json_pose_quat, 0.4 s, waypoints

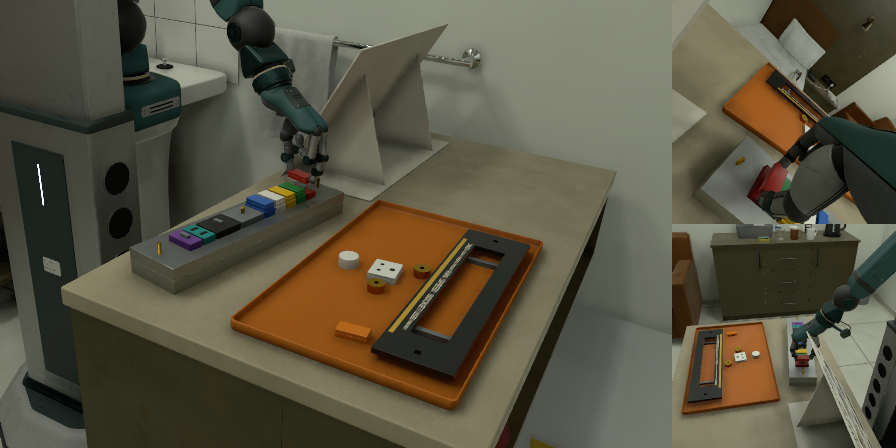R -47 -492 81, -3 2 -100, -19 -98 -1, 22, tips 17 21 124, 15 71 125, 7 45 63. Base. Camera -949 -996 475, 81 39 -43, 46 -89 6
{"arm": {"position": [-0.047, -0.492, 0.081], "rotation": [0.007, -0.995, 0.096, 0.017], "gripper": 0.022, "thumb": [0.017, 0.021, 0.124], "index": [0.015, 0.071, 0.125], "middle": [0.007, 0.045, 0.063]}, "base": [0.000, 0.000, 0.000]}

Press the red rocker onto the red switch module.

{"arm": {"position": [-0.046, -0.492, 0.075], "rotation": [0.005, -0.995, 0.096, 0.015], "gripper": 0.007, "thumb": [0.018, 0.045, 0.118], "index": [0.019, 0.048, 0.119]}}
